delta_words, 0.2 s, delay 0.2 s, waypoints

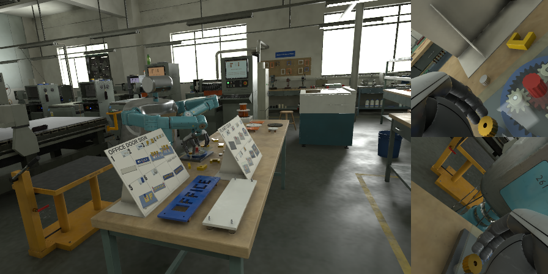R -120 455 1526, 7 99 8, -80 0 60, 32, tips 15 25 124, 21 71 125, 4 72 125. L -48 455 1681, 4 100 1, -92 4 40, 32, tips 14 -22 124, 21 -70 125, 4 -70 125. Base. Camera 518, -1 23 97, 100 6 0

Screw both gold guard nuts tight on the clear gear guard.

R right 1 down 1 near 1 ccw 1 close 4t500501500i500495500m500498500 L right 0 ccw 1 close 6t502496500i500503500m500503500 B500500500
